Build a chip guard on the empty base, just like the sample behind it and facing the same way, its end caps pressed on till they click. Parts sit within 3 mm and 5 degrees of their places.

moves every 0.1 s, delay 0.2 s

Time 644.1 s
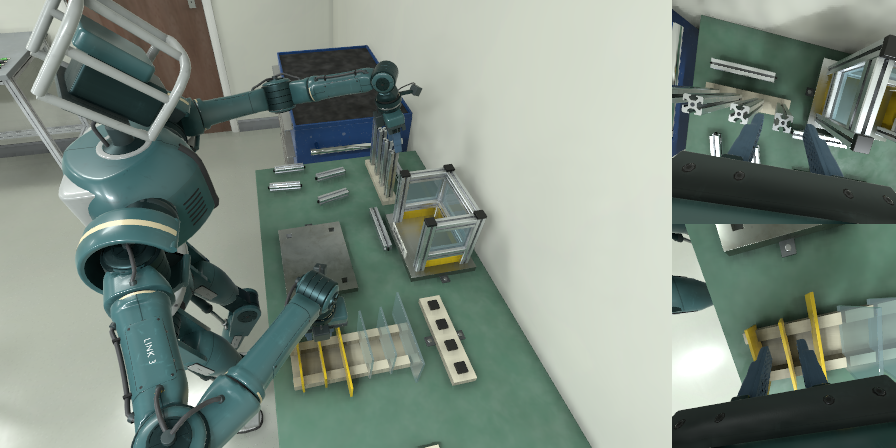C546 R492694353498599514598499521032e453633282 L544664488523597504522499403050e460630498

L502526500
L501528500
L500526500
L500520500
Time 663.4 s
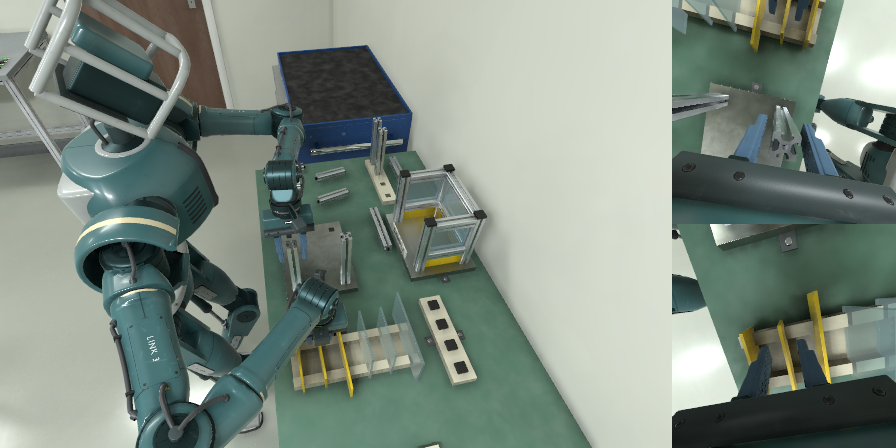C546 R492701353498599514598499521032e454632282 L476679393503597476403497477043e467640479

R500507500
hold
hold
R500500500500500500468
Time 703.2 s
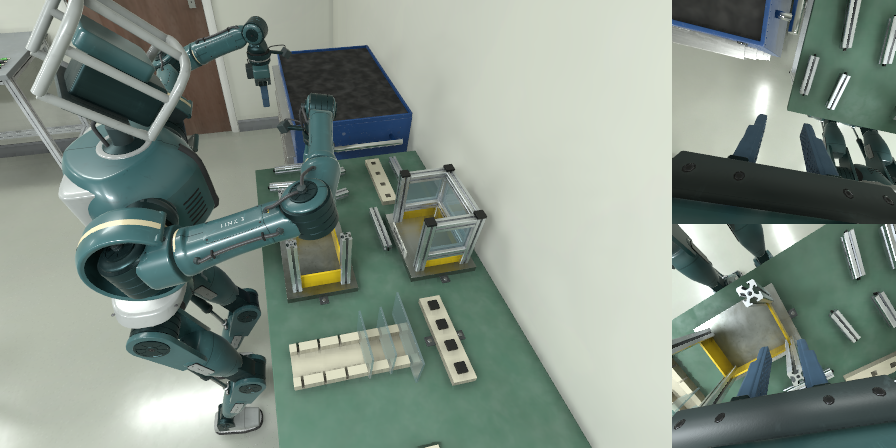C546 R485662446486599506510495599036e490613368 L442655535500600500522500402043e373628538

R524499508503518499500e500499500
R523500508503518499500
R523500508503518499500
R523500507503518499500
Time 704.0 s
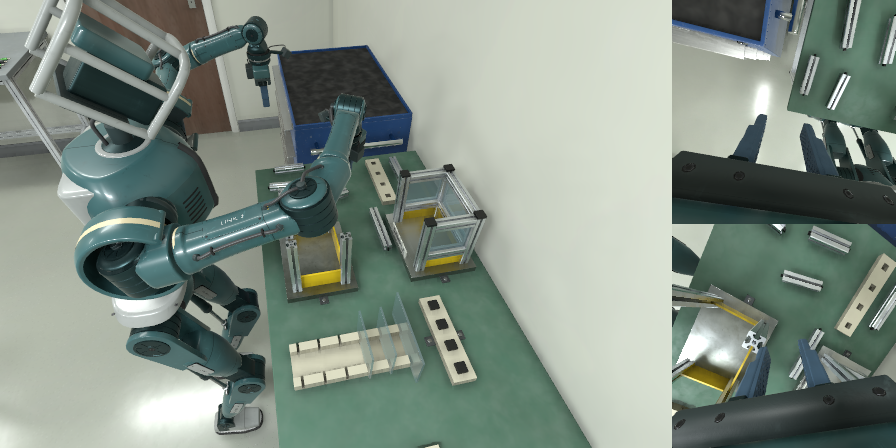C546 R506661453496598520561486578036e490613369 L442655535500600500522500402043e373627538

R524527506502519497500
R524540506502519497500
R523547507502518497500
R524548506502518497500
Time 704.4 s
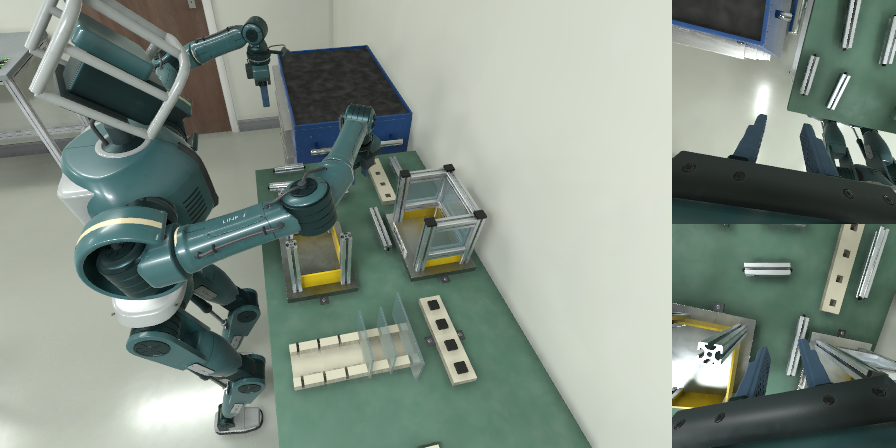C546 R517670456505597523580482557036e490615372 L442655535500600500522500402043e373627538

R524547506502518497500
R523544506502517497500
R518537505502514497500
R513527503501510498500
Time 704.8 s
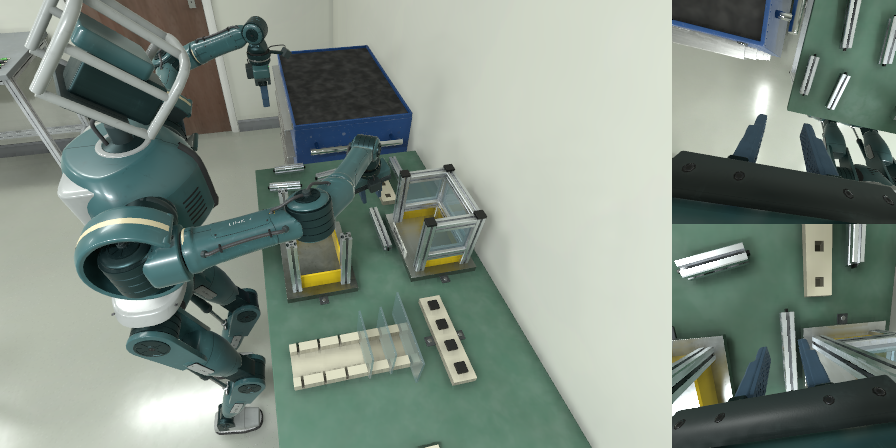C546 R528690459515596523592478533036e489626377 L442655535500600500522500402043e373627538

R507514502500505499500
R502504501
hold
hold
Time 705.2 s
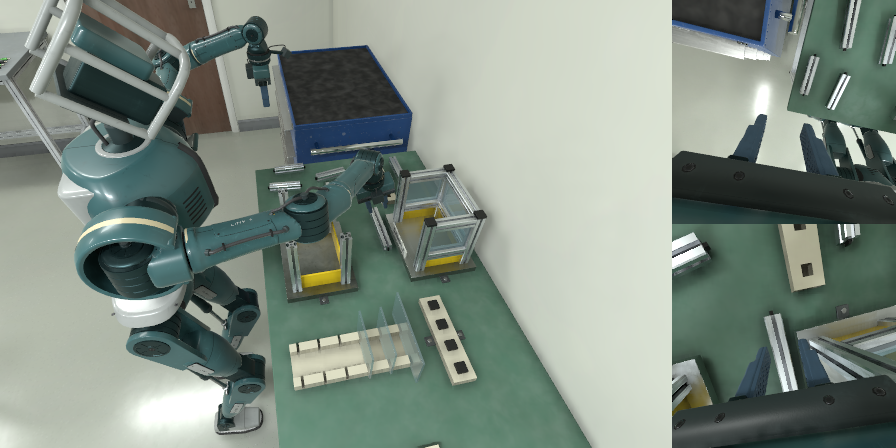C546 R533700460520595522595475520036e487634383 L442655535500600500522500402043e373627538

R500509500
R500517501
R500521501
R500520500
R500518499
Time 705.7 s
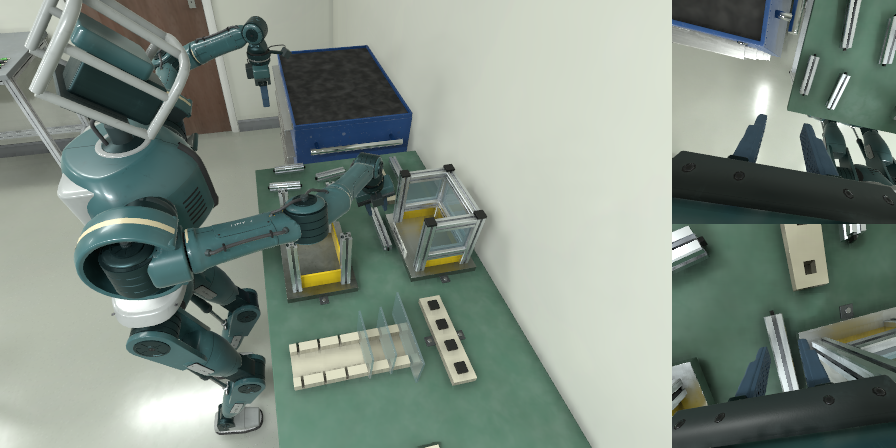C546 R533704460520595522595475521036e486636384 L442655535500600500522500402043e373627538

R499515500
R500508500
R500502500
R500500500
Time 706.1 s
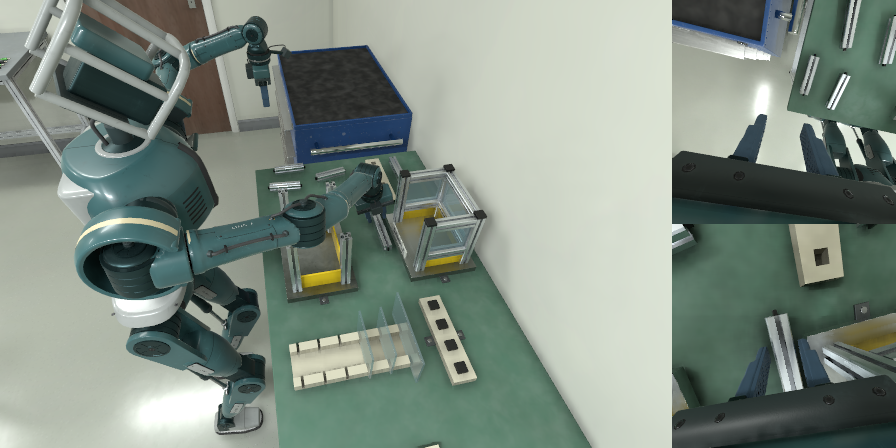C546 R533712460520595522595475521036e485641385 L442655535500600500522500402043e373627538

R500500500500501500464
hold
hold
hold
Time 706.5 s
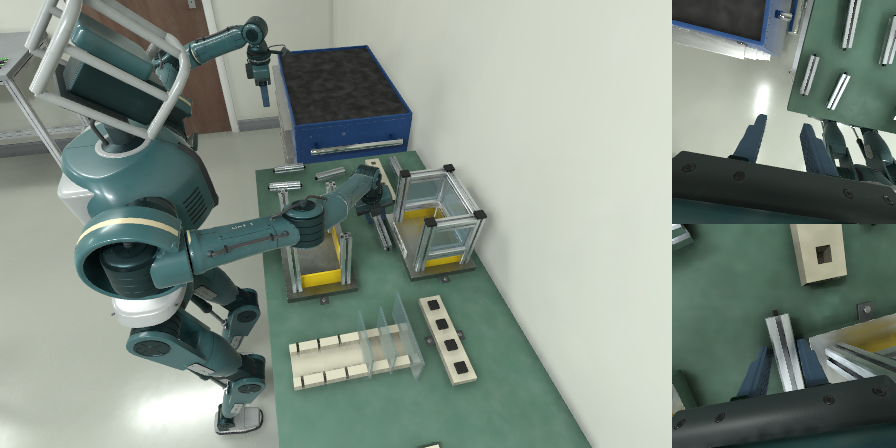C546 R533712460520595522595475520029e485641386 L442655535500600500522500402043e373627538

hold
hold
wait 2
R500489500
R500474500
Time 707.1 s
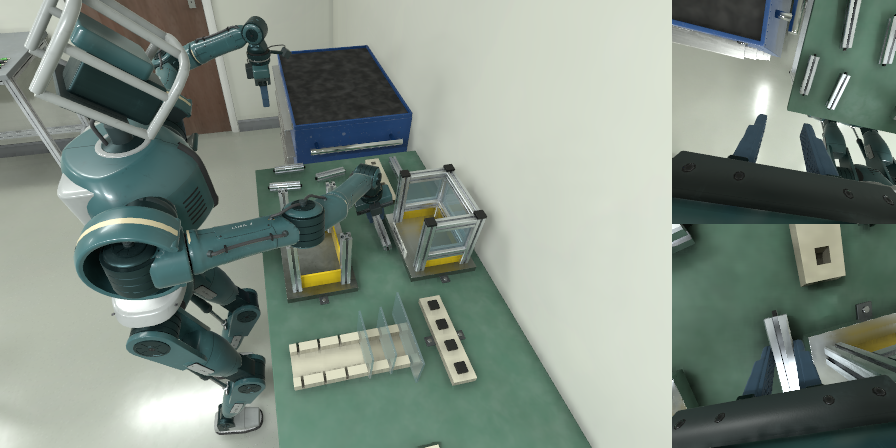C546 R533712460520595522595475520025e485641386 L442655535500600500522500402043e373627538

R501462500
R500457500
R500456500
R498456498
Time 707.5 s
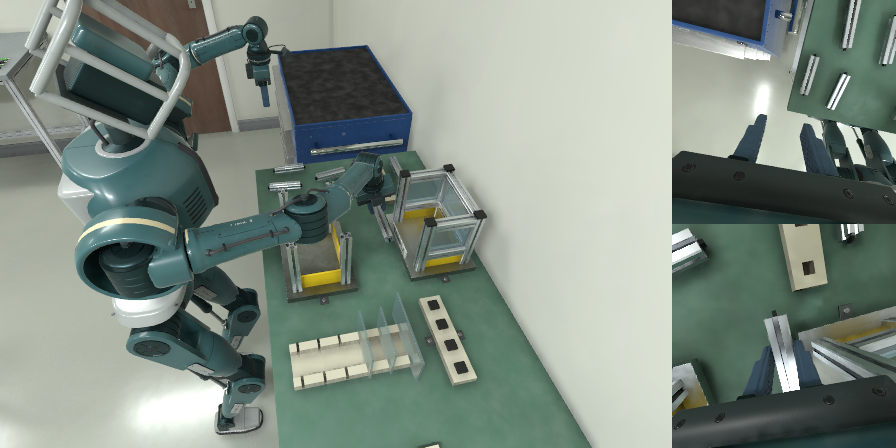C546 R533700460520595522595475520025e486635383 L442655535500600500522500402043e373627538

R490458491500500502500
R480461484499500503500
R474463478499500504500e506468470
R470464475499500505500e504470468
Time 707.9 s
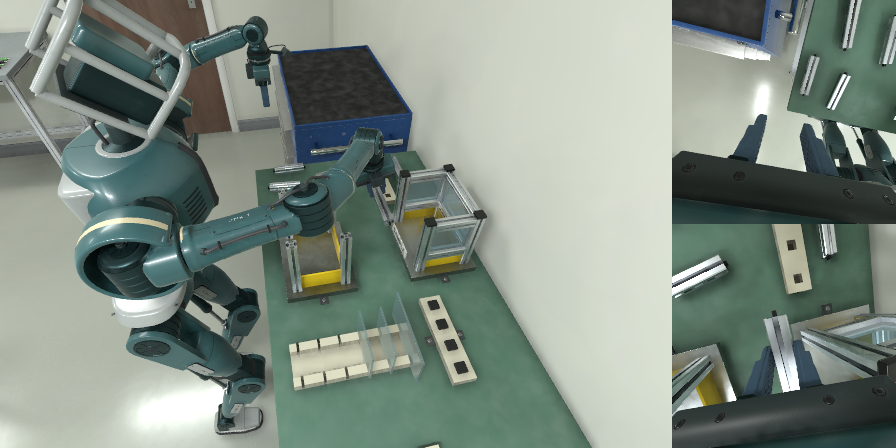C546 R529681458519596522595476520025e488624379 L442655535500600500522500402043e373627538

R468465474498500505500
R467467474498500505500
R464475472498500506500
R462483470498500506500
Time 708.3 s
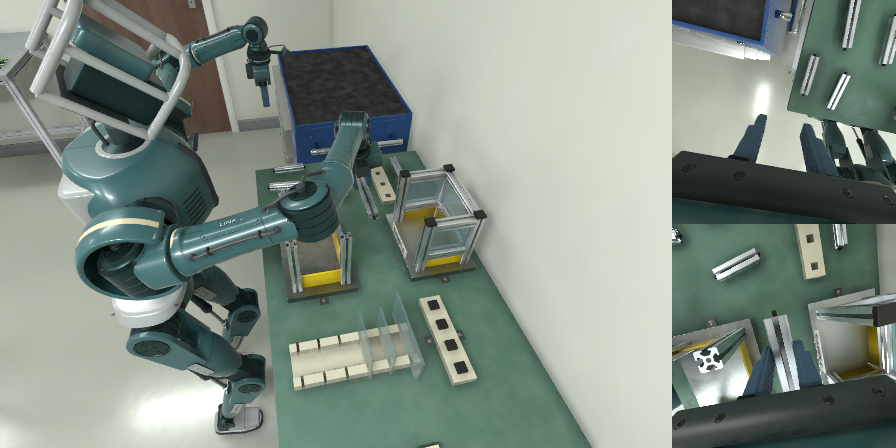C546 R516665447513597520596482520025e490611365 L442655535500600500522500402043e373627538

R468492474498500505500
R477498481499500504500
R488500490499500503500
hold
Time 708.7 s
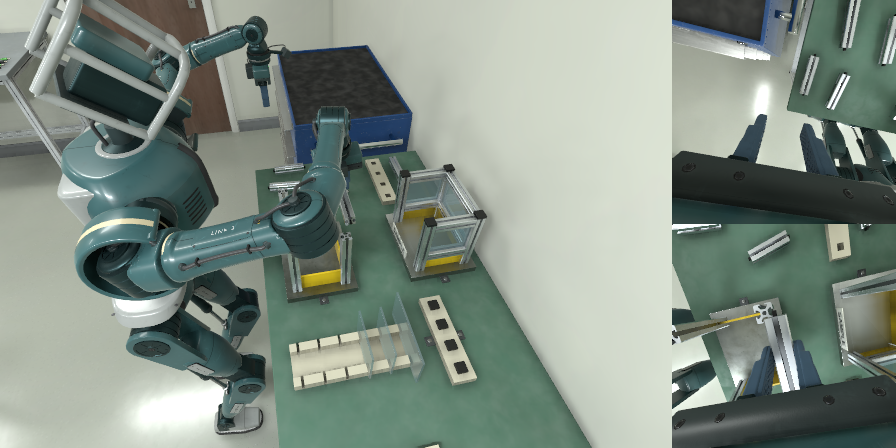C546 R502659435507598518597490521025e490605351 L442655535500600500522500402043e373627538

hold
hold
hold
R500502500
R500503501500500501500
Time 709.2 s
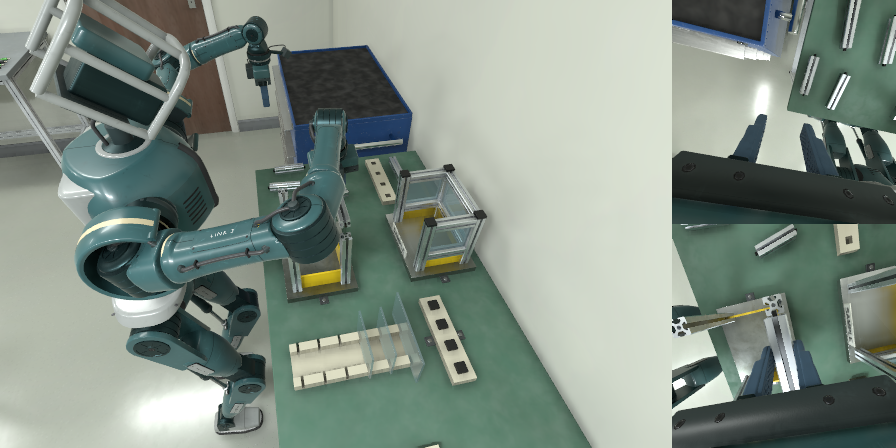C546 R500659434505598518598492521025e490605349 L442655535500600500522500402043e373627538

R500503501499500502500
R500503500
R500504500499500501500
R500505500
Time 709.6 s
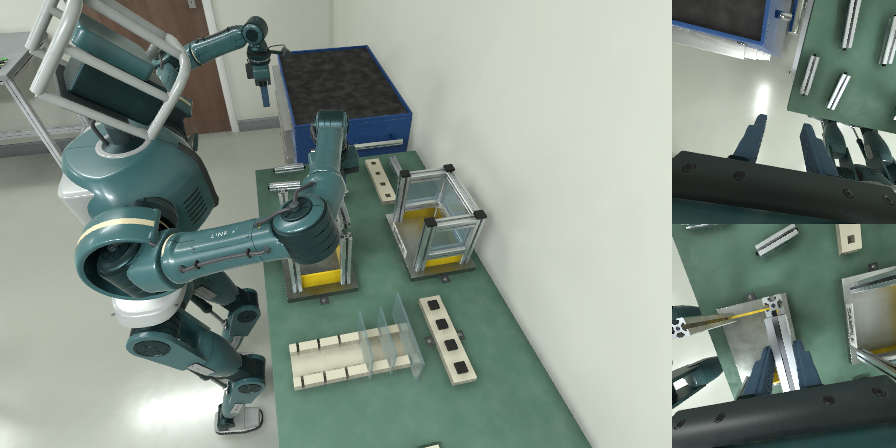C546 R500660434503598517598493521025e490606350 L442655535500600500522500402043e373627538

R500505500
R500505500
R500504499
R499504499
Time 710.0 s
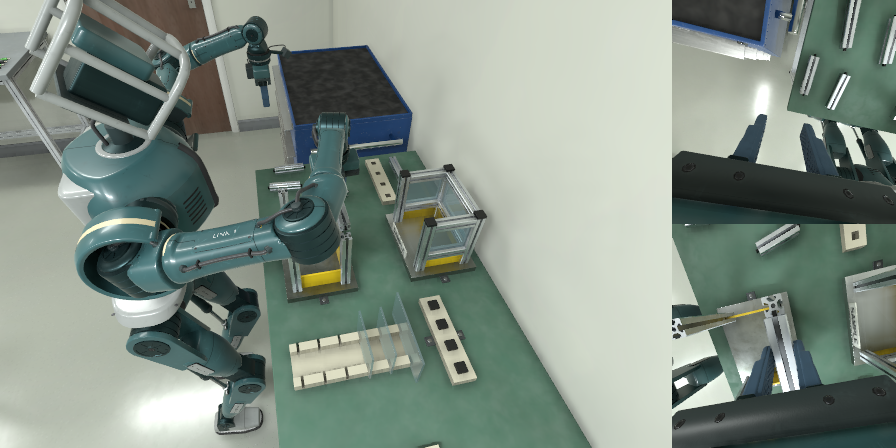C546 R500663434502599517598494521025e491607350 L442655535500600500522500402043e373627538

R499504500
R500504500
R500504500
R500504500
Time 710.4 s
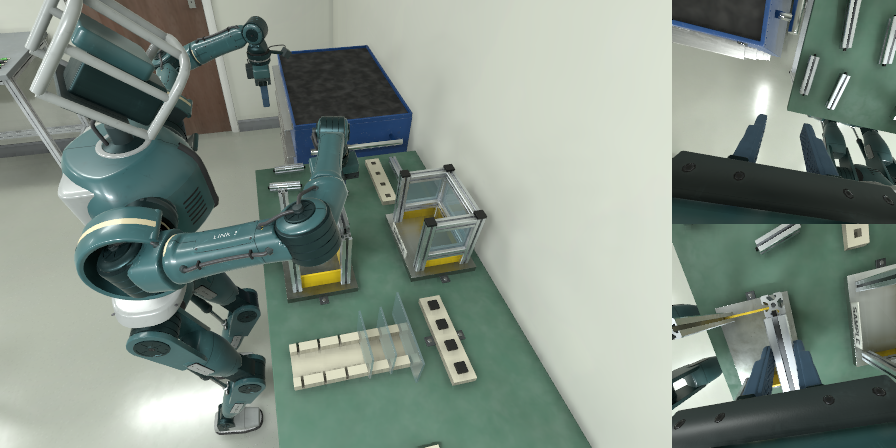C546 R500665434502599517598494521025e491608350 L442655535500600500522500402043e373627538

R500503500
hold
hold
hold
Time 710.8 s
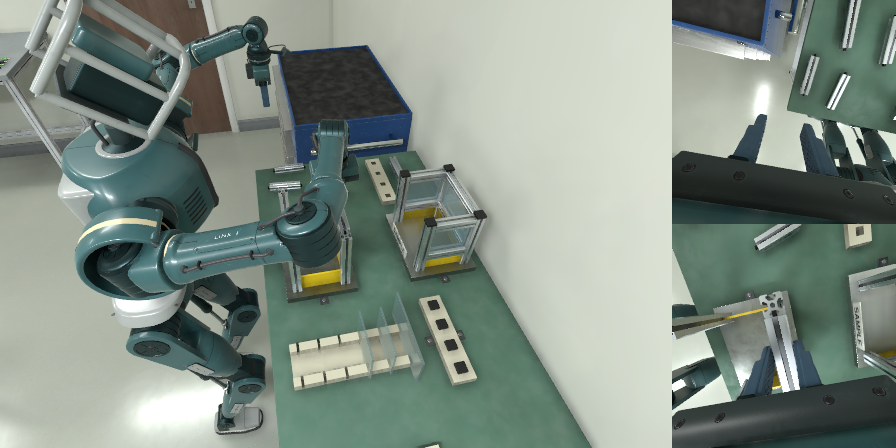C546 R500667434502599516598494521025e491609350 L442655535500600500522500402043e373627538

R500509500
R500519500
R500524500
R500526500
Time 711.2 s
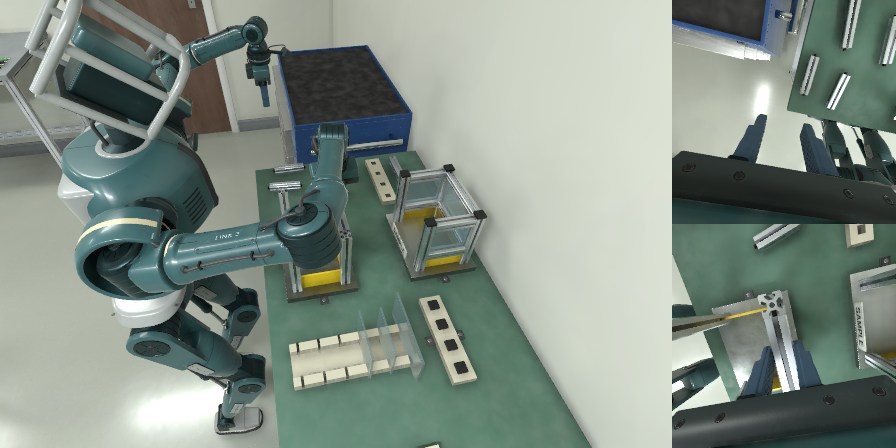C546 R500670434502599517598494521025e491610350 L442655535500600500522500402043e373627538

R499527499
R500528499e502510501
R500527500
R500527500
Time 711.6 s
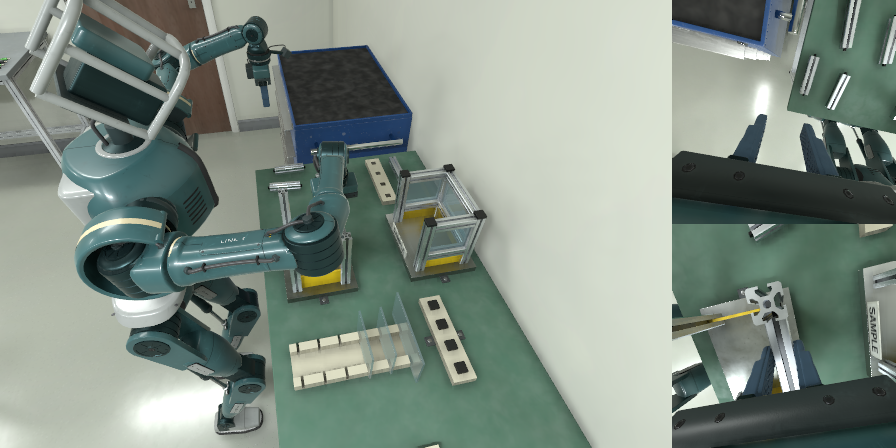C546 R500681434502599516598495521025e493616351 L442655535500600500522500402043e373627538

R500524499
R500521499
R500516500
R500512500
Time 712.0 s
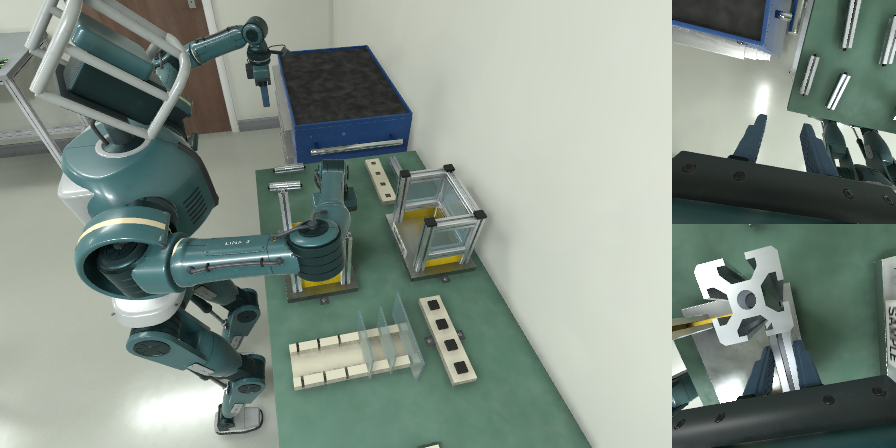C546 R500693434502599517598494521025e493621352 L442655535500600500522500402043e373627538

R500505500
hold
hold
hold
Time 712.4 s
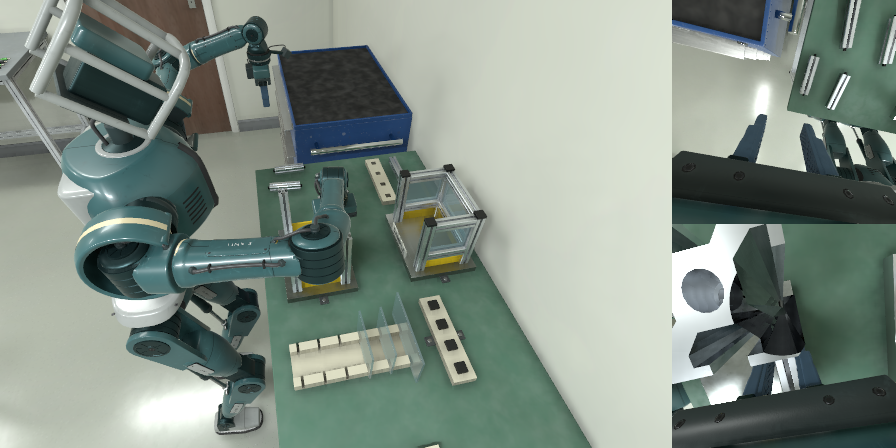C546 R500697434502599517598494520025e494624352 L442655535500600500522500402043e373627538

R500500500500499500518
hold
hold
hold
R500493500
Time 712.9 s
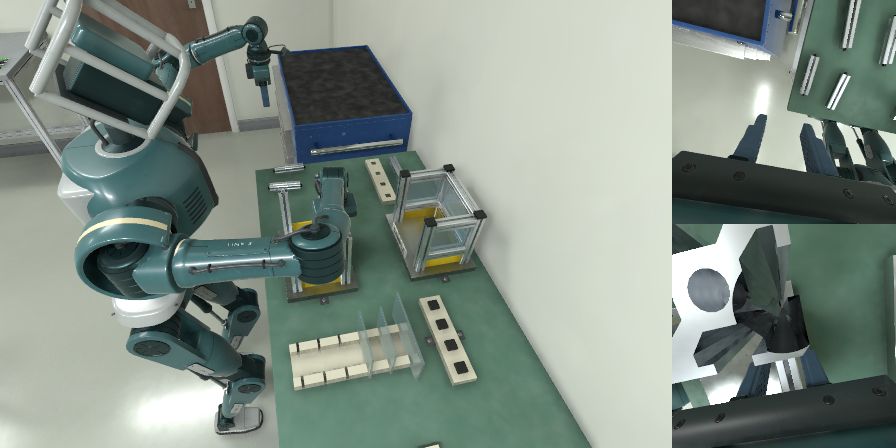C546 R500697434502599517598494521039e494624352 L442655535500600500522500402043e373627538

R501481500
R511474495500501501490
R526475488
R535479480501500501492
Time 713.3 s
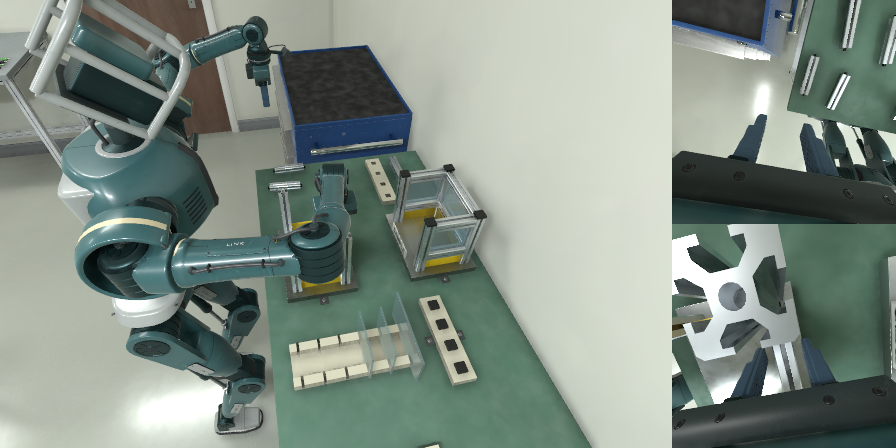C546 R500693434502599517598494521043e494622352 L442655535500600500522500402043e373627538

R536483472501499502500
R533487465501500501500
R528494461501500501500
R526498457501500501500
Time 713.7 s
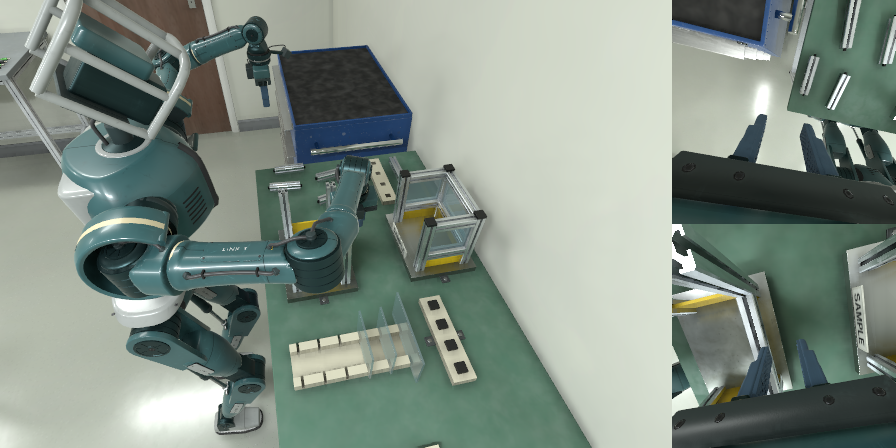C546 R514684425500598518598496521032e493620344 L442655535500600500522500402043e373627538

R524501455e493501469
R522502454500500501500e492501471
R520502454e491503472
R518503453500500501500e491504474
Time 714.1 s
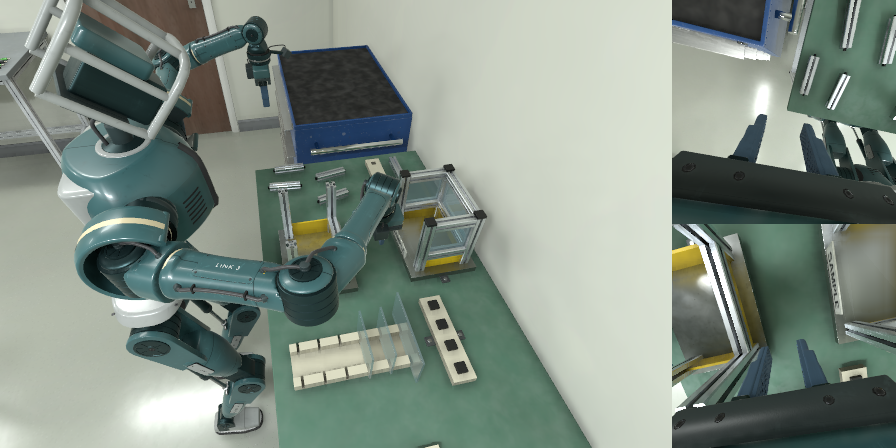C546 R525682407499598519598497521032e491620331 L442655535500600500522500402043e373627538

R517502453
R516502453
R515502453500500501500
R513502459
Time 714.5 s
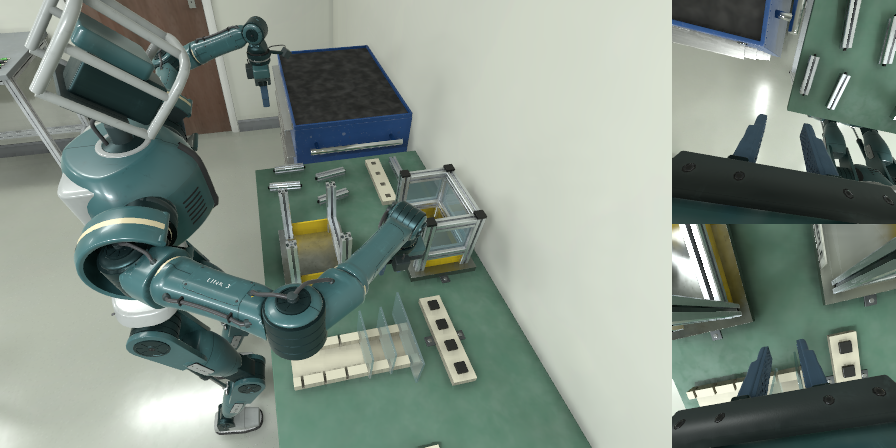C546 R534683386497598520598498521032e487622319 L442655535500600500522500402043e373627538

R510502468
R506501480
R502500492
R501500499500500500500
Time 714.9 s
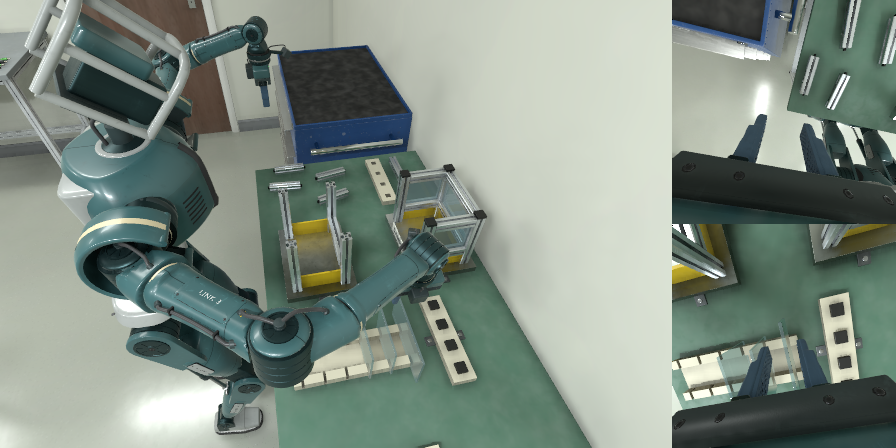C546 R540684369496598520598499521032e483624311 L442655535500600500522500402043e373627538

R500500500
hold
R500504500
R500513501
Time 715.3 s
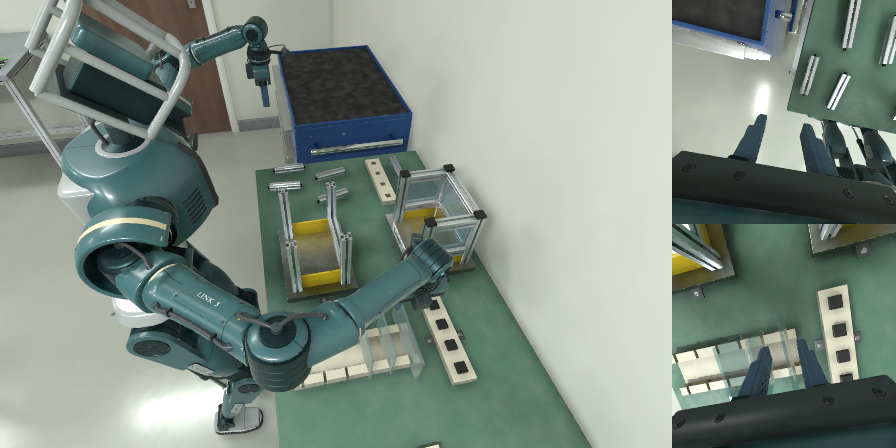C546 R540684366496598520598499521032e483624310 L442655535500600500522500402043e373627538

R500519501
R500521500
R500520500
R499518500
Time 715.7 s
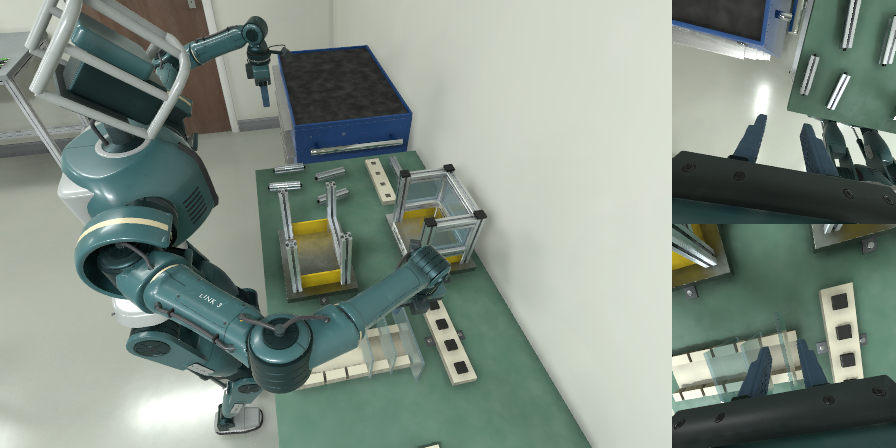C546 R540690367496598520598499521032e483626311 L442655535500600500522500402043e373627538

R500512500
R500506500
hold
hold
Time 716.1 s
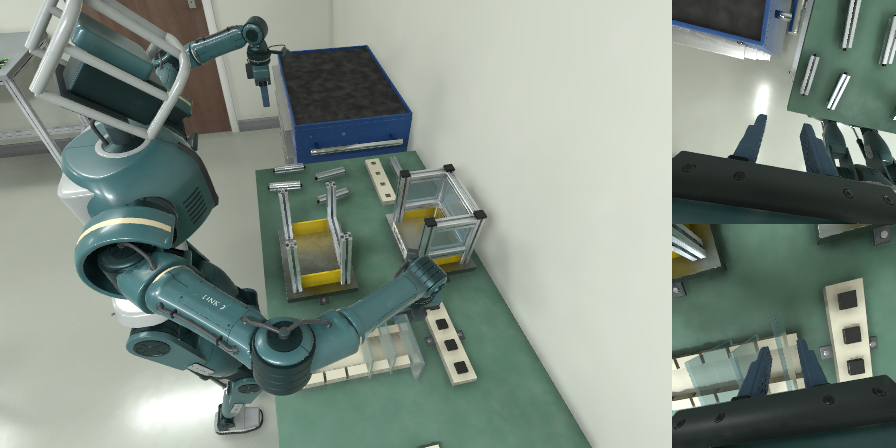C546 R540696367496598520598499521032e483629311 L442655535500600500522500402043e373627538

R500499500500500500468
hold
hold
R500500500
hold
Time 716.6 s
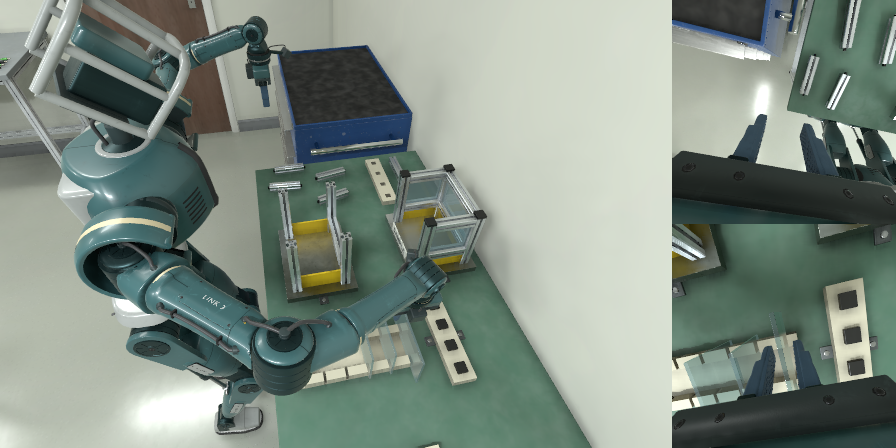C546 R540696367496598520598499521019e483630311 L442655535500600500522500402043e373627538

hold
hold
hold
R500487500e499492499
R499474501e498486498 Le502501501
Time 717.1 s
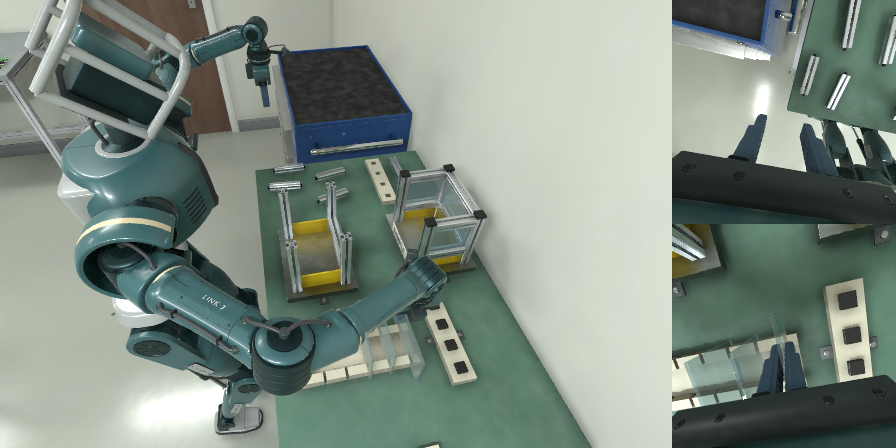C546 R540696367496598520598499521005e483630311 L442655535500600500522500402043e373627538

R495465508e499485499
R490462517500500500500e499484501 Le501501500
R486463526e501482505
R482466533
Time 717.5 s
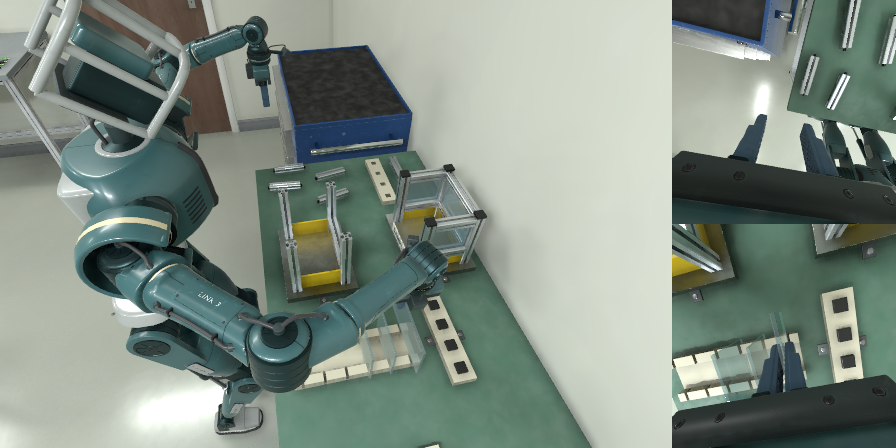C546 R539684369497598520598499521005e483625310 L442655535500600500522500402043e373627538

R480467535
R479468535
R479468536
R479469537
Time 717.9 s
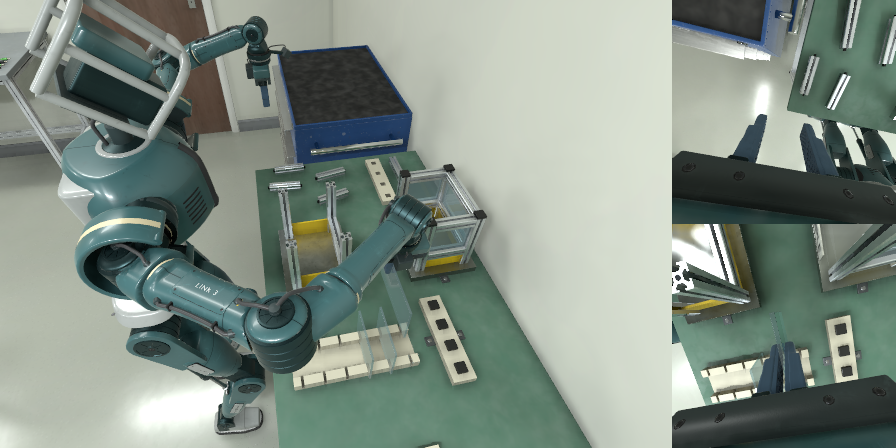C546 R530670383497598520598499521005e484618314 L442655535500600500522500402043e373627538

R479470536
R479470536e503479521
R478471537e503480524
R478474539e503483526
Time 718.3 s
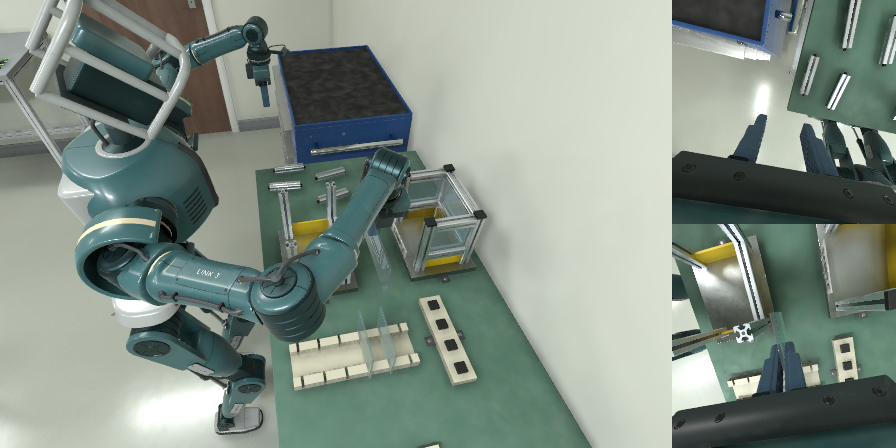C546 R521656399497598520598499521005e486611321 L442655535500600500522500402043e373627538

R477481541
R476487542
R474493543
R475497542
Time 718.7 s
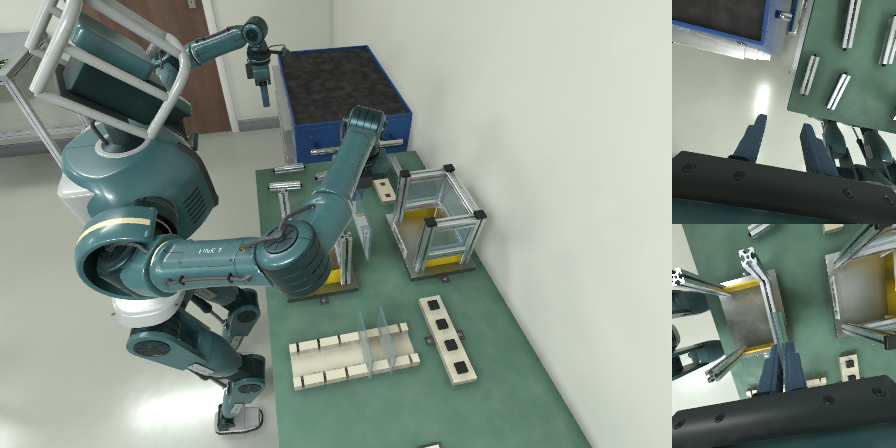C546 R510646416496598520598499521005e487603333 L442655535500600500522500402043e373627538

R480499533
R487499523
R493500512
hold
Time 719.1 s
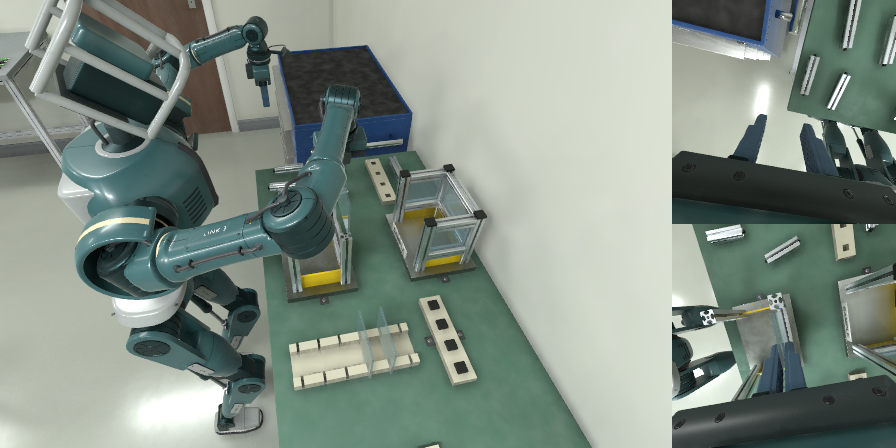C546 R500645432496598520598499521005e488600347 L442655535500600500522500402043e373627538

hold
hold
hold
hold
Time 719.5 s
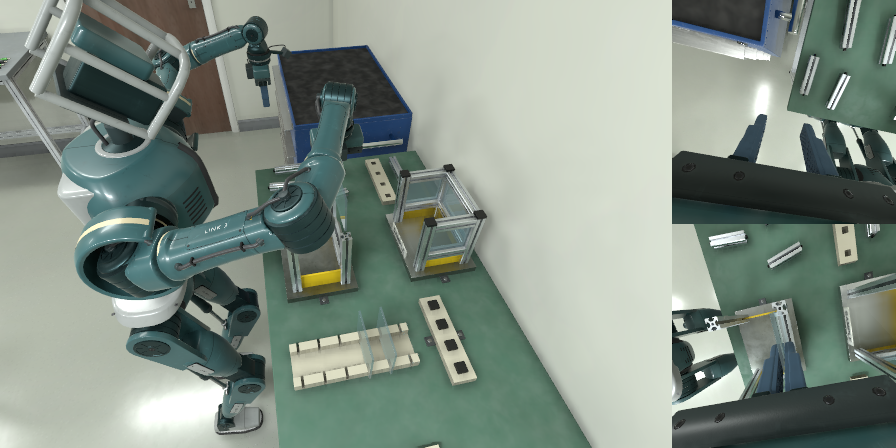C546 R499645434496598520598499521005e488600350 L442655535500600500522500402043e373627538

R500502500
R500504500
R501505499
R501505499
R500505500
R499505500
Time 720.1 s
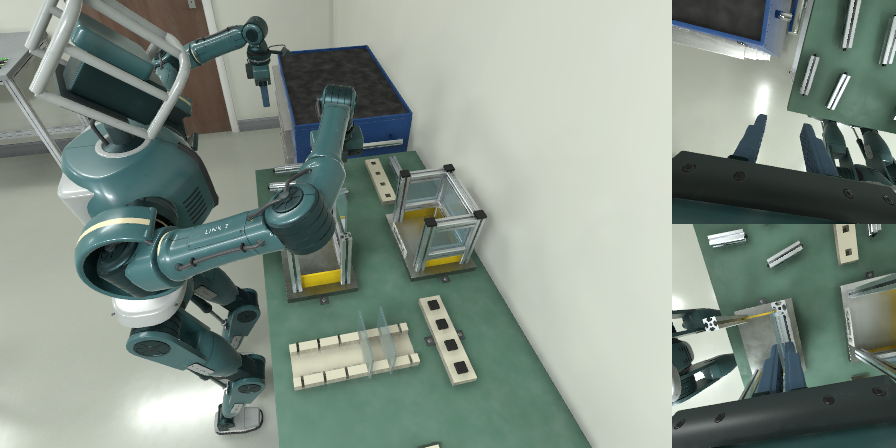C546 R500647434496598520598499521005e488601349 L442655535500600500522500402043e373627538

R499505500
R500505500
hold
hold
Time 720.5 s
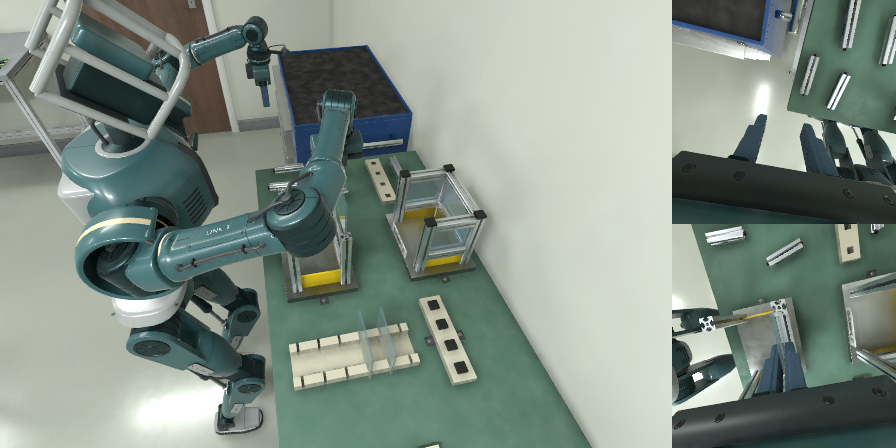C546 R499649434496598520598499521005e489602349 L442655535500600500522500402043e373627538

hold
R500508500
R500518500e501503499
R500523499e502506498
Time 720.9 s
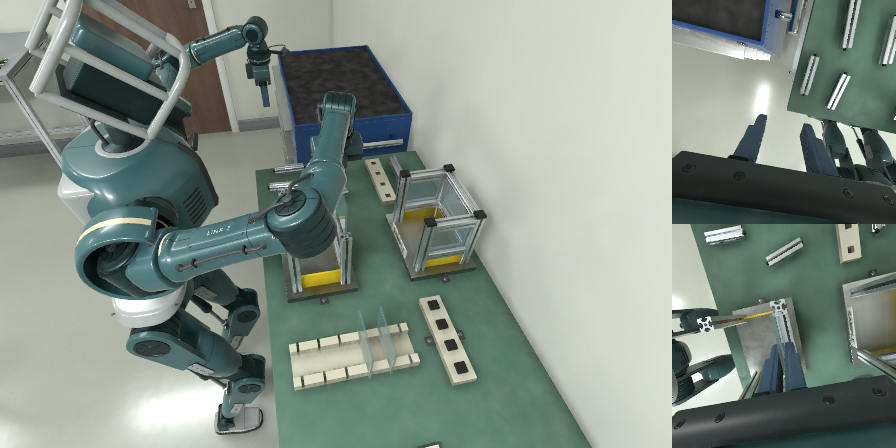C546 R500650434496598520598499521005e489602349 L442655535500600500522500402043e373627538

R500524499
R500526500
R500526500
R500525500
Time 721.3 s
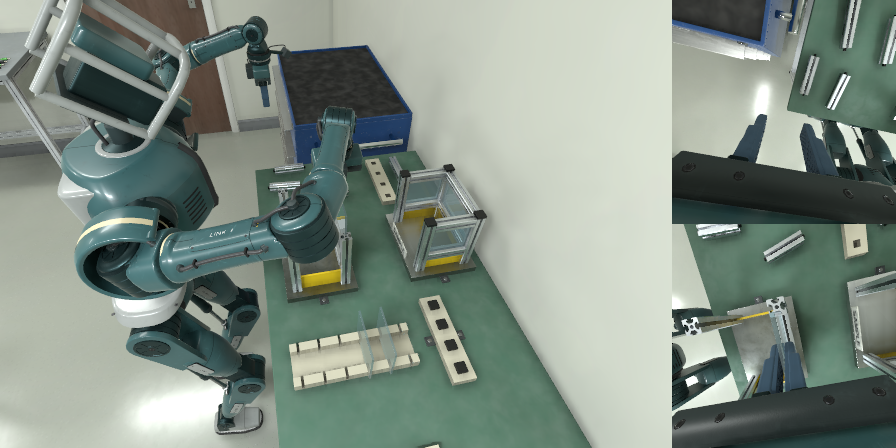C546 R500659434496598520598499521005e490605349 L442655535500600500522500402043e373627538

R500525499
R499522499
R500518500
R500514500
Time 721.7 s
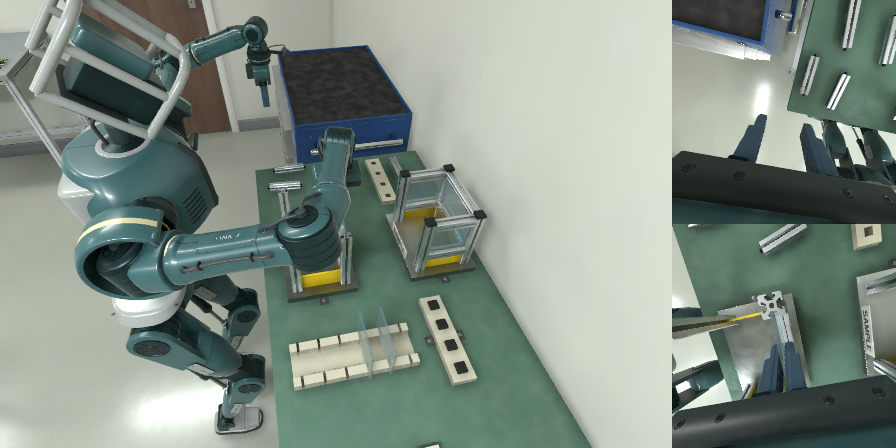C546 R500671434496598520598499521005e492611349 L442655535500600500522500402043e373627538

R500510500
R500505500
hold
R500501499
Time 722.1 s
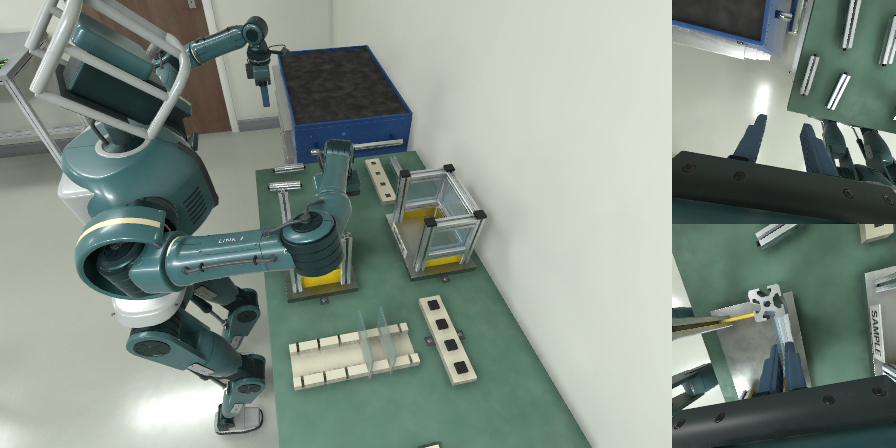C546 R500678434496598520598499521005e492614349 L442655535500600500522500402043e373627538

hold
R500500500
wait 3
R500500500500500500518
hold
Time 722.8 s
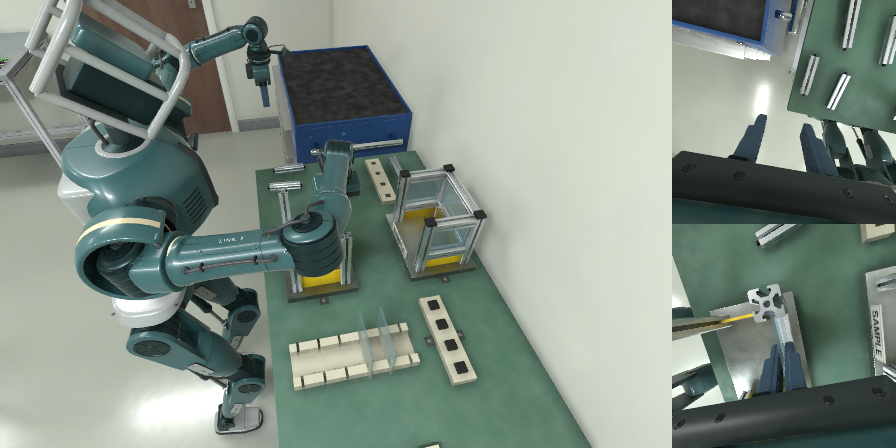C546 R500678434496598520598499521005e492614349 L442655535500600500522500402043e373627538

hold
hold
R500499500
R500489500
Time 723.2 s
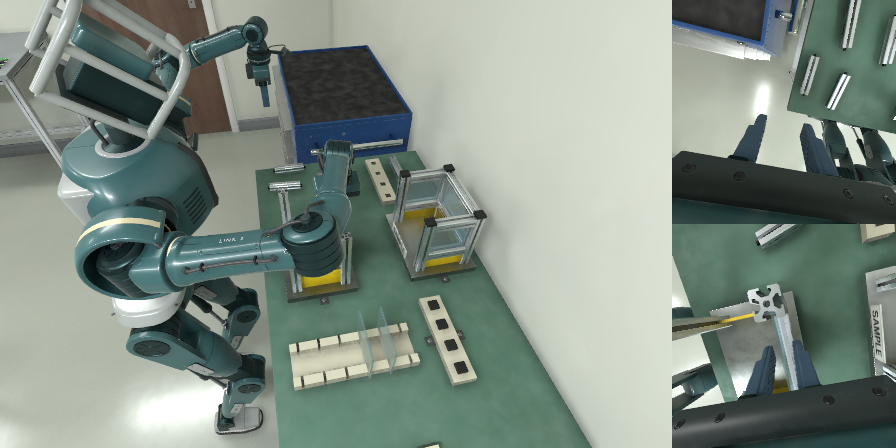C546 R500678434496598520598499521023e492614349 L442655535500600500522500402043e373627538

R500477500
R496472499500506500500
R491474499500512500505
R487482500499515500500
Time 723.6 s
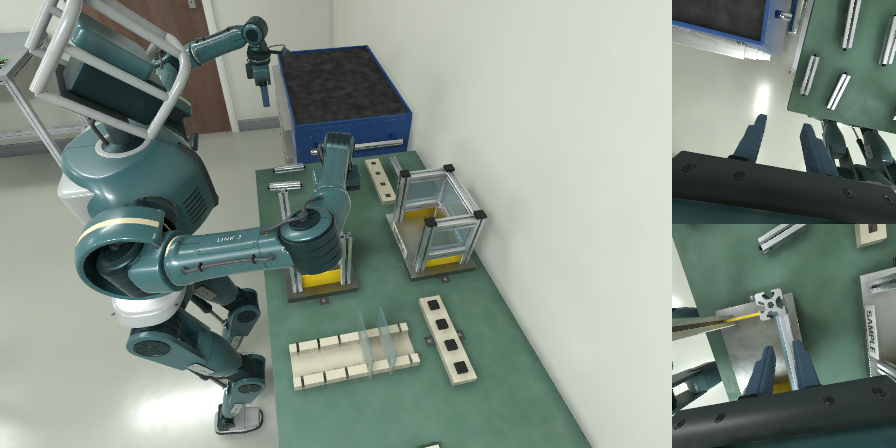C546 R500671434497598520598499520023e492612349 L442655535500600500522500402043e373627538

R485490500499517501504
R485495499499518501500
R485495499499519501500
R485495499499519501500
